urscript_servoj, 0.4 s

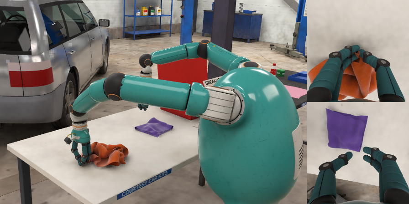R joints 102 59 -94 82 105 -77 -52, 541 -238 137, 0 0 -100, -5 100 0, 25, tips 0 -22 145, 12 20 147, -12 20 147. L joints 102 41 -121 60 -54 58 19, 584 224 18, -2 -1 -100, 99 -13 -2, 0, tips 0 9 146, 12 -4 147, -12 -4 148. Torso joints 476. Base. Camera -277 1293 717, 43 -85 -30, -89 -46 4
servoj([1.7810, 1.0369, -1.6417, 1.4348, 1.8273, -1.3395, -0.9032]) # right
rq_move(205) # right
set_thumb([0.000, -0.022, 0.145]) # right
set_index([0.012, 0.020, 0.147]) # right
set_middle([-0.012, 0.020, 0.147]) # right
servoj([1.7864, 0.7127, -2.1050, 1.0490, -0.9498, 1.0181, 0.3328]) # left
rq_move(255) # left
set_thumb([0.000, 0.009, 0.146]) # left
set_index([0.012, -0.004, 0.147]) # left
set_middle([-0.012, -0.004, 0.148]) # left
set_torso([0.476])
set_base([0.000, 0.000, 0.0000])

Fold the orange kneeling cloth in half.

servoj([1.7833, 1.0377, -1.6410, 1.4354, 1.8271, -1.3406, -0.9027]) # right
rq_move(203) # right
set_thumb([0.000, -0.024, 0.145]) # right
set_index([0.012, 0.022, 0.147]) # right
set_middle([-0.012, 0.023, 0.147]) # right
servoj([1.8004, 0.7220, -2.1089, 1.0763, -0.9543, 1.0112, 0.3490]) # left
set_thumb([0.000, -0.021, 0.127]) # left
set_index([0.012, 0.021, 0.133]) # left
set_middle([-0.012, 0.022, 0.133]) # left
